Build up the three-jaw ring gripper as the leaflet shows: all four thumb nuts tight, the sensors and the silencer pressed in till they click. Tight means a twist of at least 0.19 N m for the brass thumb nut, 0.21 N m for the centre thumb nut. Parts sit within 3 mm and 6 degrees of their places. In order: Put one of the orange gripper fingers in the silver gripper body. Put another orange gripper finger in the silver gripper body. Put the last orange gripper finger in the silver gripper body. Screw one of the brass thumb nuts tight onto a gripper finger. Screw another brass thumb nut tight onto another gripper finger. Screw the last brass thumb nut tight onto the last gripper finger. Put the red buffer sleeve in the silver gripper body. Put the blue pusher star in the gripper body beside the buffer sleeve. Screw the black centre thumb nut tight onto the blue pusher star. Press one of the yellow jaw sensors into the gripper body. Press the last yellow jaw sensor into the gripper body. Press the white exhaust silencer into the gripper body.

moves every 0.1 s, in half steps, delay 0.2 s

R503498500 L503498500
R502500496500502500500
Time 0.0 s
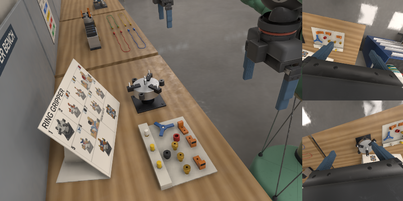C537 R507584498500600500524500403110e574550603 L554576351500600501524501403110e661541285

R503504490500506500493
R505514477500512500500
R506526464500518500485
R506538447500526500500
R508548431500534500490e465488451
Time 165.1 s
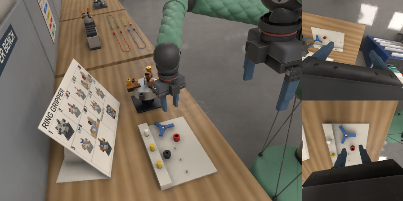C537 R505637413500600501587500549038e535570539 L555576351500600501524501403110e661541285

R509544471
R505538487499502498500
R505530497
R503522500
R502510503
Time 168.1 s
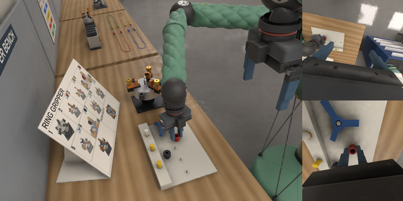C537 R508663403501600500588499548024e531583526 L555576351500600501524501403110e661541285

R502488503
R502478503
R501464502
R500450503
R497436510
R495426521
R489426537500504500500e509468523
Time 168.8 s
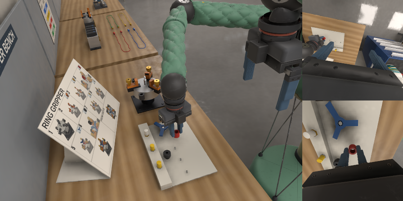C537 R508656403501600500588499548024e531580526 L555576351500600501524501403110e661541285

R481428553500506500500
R470434572500506500500
R465446589500506500500
R458458603500508500500
R455464613500510500500
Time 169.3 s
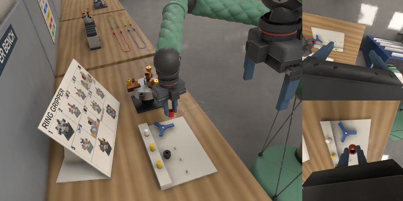C537 R503637415500600500589500545024e535570538 L555576351500600501524501403110e661541285

R453466617500510500500
R453466617500510500500e522498570
R455470613501510502500
R457472606503510500500
R464482591502508499500
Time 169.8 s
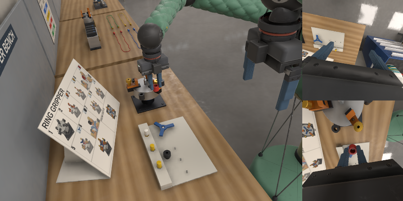C537 R490628444500600499593500537024e541569561 L555576351500600501524501403110e661541285

R469494578500508500500
R479502557
R484506540500504500500
R493508522
R498510511
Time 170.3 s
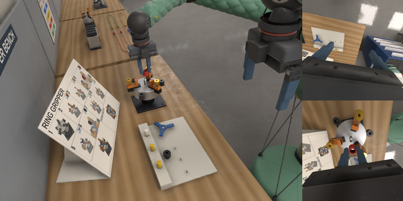C537 R481625467500600500595500530024e547570576 L555576351500600501524501403110e661541285

hold
R503500500
R503498500
hold
hold
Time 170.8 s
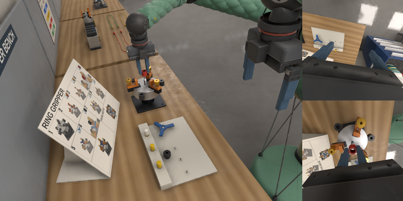C537 R480627470500600500596500529024e547572578 L554576351500600501524501403110e661541285

hold
hold
hold
R502498499
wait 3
R502500503
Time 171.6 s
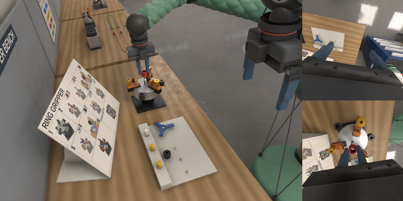C537 R480627469500600500596500529024e547572577 L555576351500600501524501403110e661541285

R502506503
R502514503
R501520502
R501520502
R503518500
R503520500e492508489
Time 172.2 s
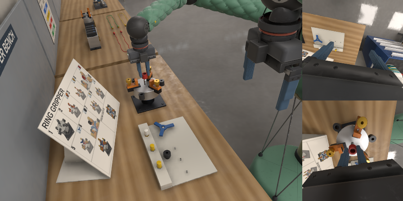C537 R480631470500600500596500529024e547573578 L555576351500600501524501403110e661541285

R502522503
R501520502
R501522502
R503516500
R501508502
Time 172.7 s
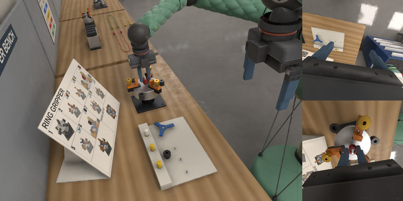C537 R480637470500600500596500529024e546575578 L555576351500600501524501403110e661541285

hold
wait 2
R502500503500500500510
R502500503500500500509
hold
hold
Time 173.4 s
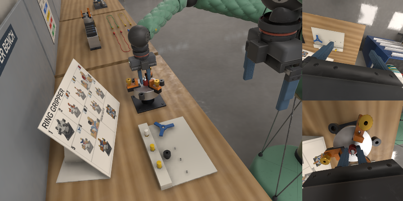C537 R480639470500600500596500529024e546576578 L555576351500600501524501403110e661541285

R503496500
hold
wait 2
R501492502
R501482502
R501468502
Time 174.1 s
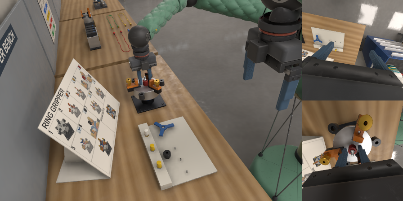C537 R480640470500600500596500529033e546576578 L555576351500600501524501403110e661541285

R503458500
R505448497500496500500
R507444490500488500500
R513448476500476500500
R519460462500464500500
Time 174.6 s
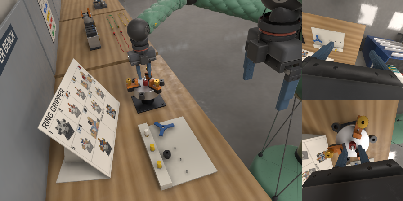C537 R480631469500600500595500530033e547573578 L555576351500600501524501403110e661541285

R527474444500448500500e481490452
R535494429500436500497
R540516415500422500500
R544530403498412501500
R546538399498408501500
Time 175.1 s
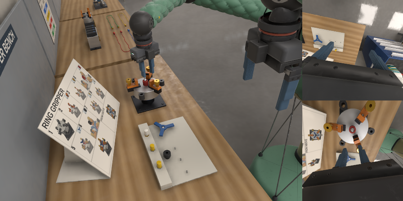C537 R486623457500600500576499565033e544569569 L555576351500600501524501403110e661541285

R547542403500410500500
R542548414500418500500e471530425
R535550429497432500500
R528554446497448500500
R523554459498460501500
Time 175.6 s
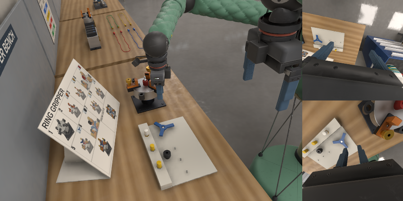C537 R497634430500600501504499600030e536575551 L554576351500600501524501403110e661541285

R514548478500476500500
R507542490500488500500
R503530498
R501520502
R501508502498500501500
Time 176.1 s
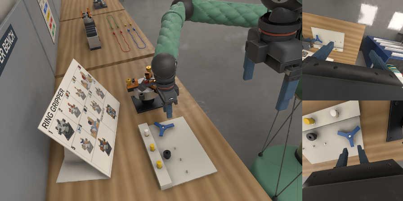C537 R502648420500600501471499596030e533583543 L554576351500600501524501403110e661541285

R501502502
hold
hold
hold
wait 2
R501498504
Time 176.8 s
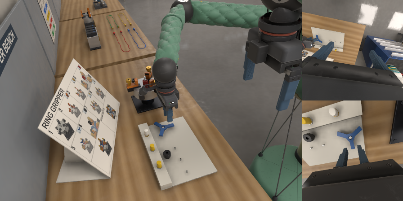C537 R502652420500600500471500596030e532585543 L555576351500600501524501403110e661541285

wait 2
R502496503
hold
R501498502
R503506500
R504516499
R504530499
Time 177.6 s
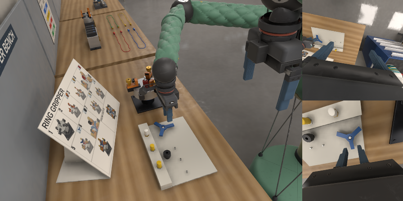C537 R502652420500600500471500596030e532585543 L555576351500600501524501403110e661541285

R504542499500502500500
R503540500
R501532502
R501518502
hold
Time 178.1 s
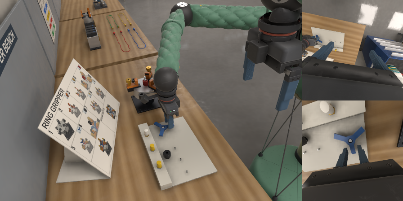C537 R502662420500600500472500596030e532590542 L554576351500600501524501403110e661541285

hold
R501496502500500500470
hold
hold
hold
hold
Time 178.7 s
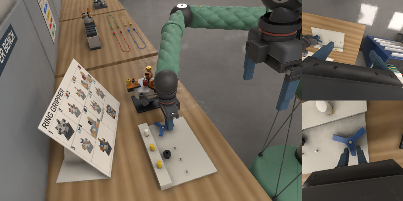C537 R502663419500600500472500596014e532591542 L555576351500600501524501403110e661541285

hold
R502490503
R502482503e500492493
R501468502
R503452500
R501436502
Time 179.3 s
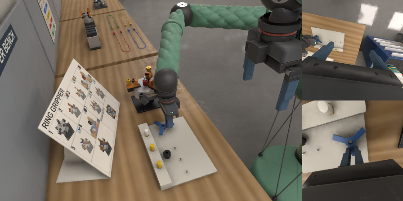C537 R502661420500600500472500596013e532590542 L554576351500600501524501403110e661541285

R501422504
R500416510
R497412520
R492420537
R485432555
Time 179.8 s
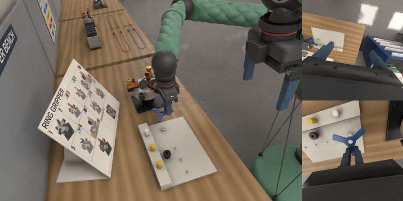C537 R502642421500600500472500596013e533581543 L555576351500600501524501403110e661541285

R479448574e514484544
R474460587
R471472604
R468482611
R468486611
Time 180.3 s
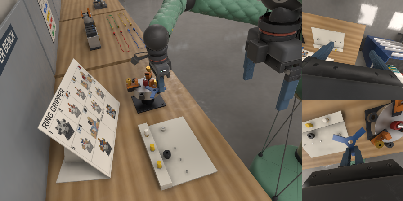C537 R496628439500600500472500596013e538575557 L555576351500600501524501403110e661541285

R470492602e523512560
R475500586e520512549
R480506568e514512534
R486510549
R491510536
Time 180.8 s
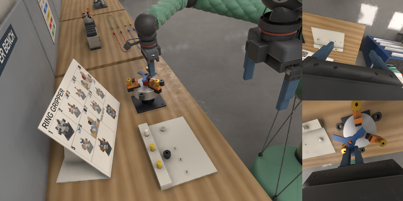C537 R488627465500600500472500596013e545577577 L555576351500600501524501403110e661541285

R497510520
R500508507
R501506502
R503502500
hold
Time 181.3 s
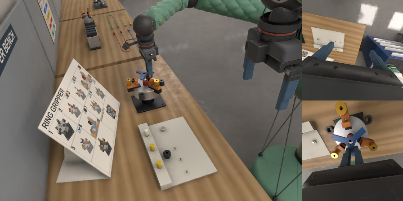C537 R486630472500600500472500596013e548579582 L554576351500600501524501403110e661541285

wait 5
R503498500
hold
hold
hold
R501500502
R501506502
R501516502
R504522502
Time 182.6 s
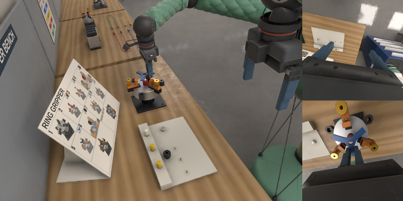C537 R486631471500600500472500596013e548579582 L555576351500600501524501403110e661541285

R504522502
R501516502
R501508502
R501504502
hold
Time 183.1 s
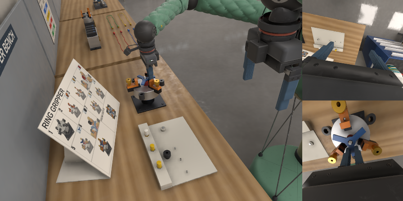C537 R486636472500600500472500596013e547582583 L554576351500600501524501403110e661541285

hold
hold
R503498500500498500510
R503498500500498500509
hold
hold
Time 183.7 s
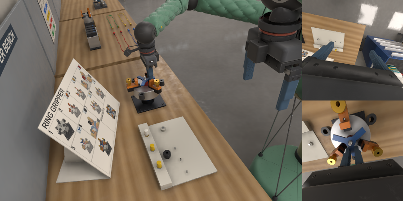C537 R486637472500600500471500596013e547582583 L555576351500600501524501403110e661541285

hold
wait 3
R501492502
R501484502
R503470500
R503460498500496500500
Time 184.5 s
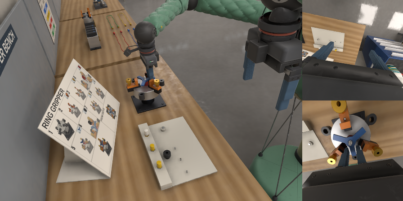C537 R486636471500600500471500596022e547582583 L554576351500600501524501403110e661541285

R504458485500486500500
R505460472500472500503
R508466455500456500500e478486452
R509476440500442500500
R513492422500426500500
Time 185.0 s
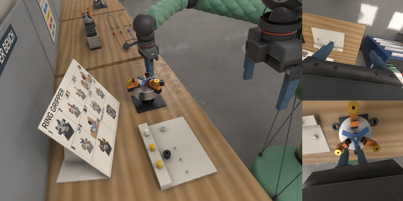C537 R486627467500600500457500590025e546579580 L555576351500600501524501403110e661541285

R514506412500416500505
R515516404500406500500
R518522397498400501500e463520406
R515524396498400501500e467520405
R516524398500400500505e470524402
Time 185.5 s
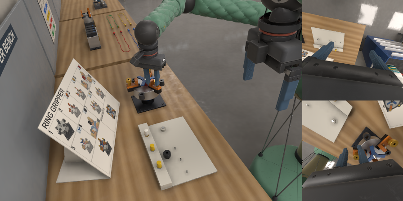C537 R490628443500600501406500534030e539579562 L554576351500600501524501403110e661541285

R518524397499398498500e472528398
R515522396497398500500e476528397
R514524399498400501500
R516524398498400501505
R516528401498402501500
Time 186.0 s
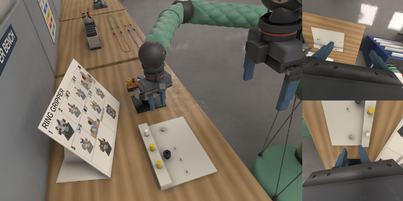C537 R494635414500600500418501443035e532583538 L555576351500600501524501403110e661541285

R516530408498408501500
R512532420500420500500
R509532440500438500500
R508532455498454501500
R507532468498468501503
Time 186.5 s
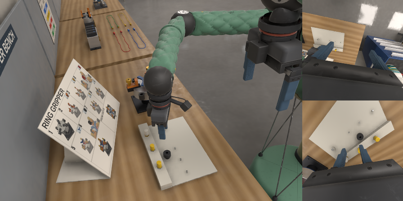C537 R497644389500600501487501401040e530590514 L555576351500600501524501403110e661541285

R504524485498482501500
R504518495
R503508500
R503502500500500500500
hold
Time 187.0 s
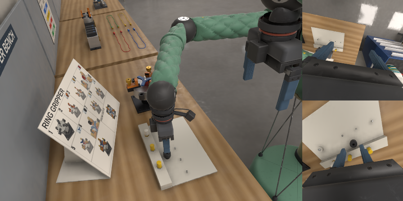C537 R498652383500600500508500400043e530595506 L555576351500600501524501403110e661541285

R502498503
hold
hold
hold
hold
R503504500
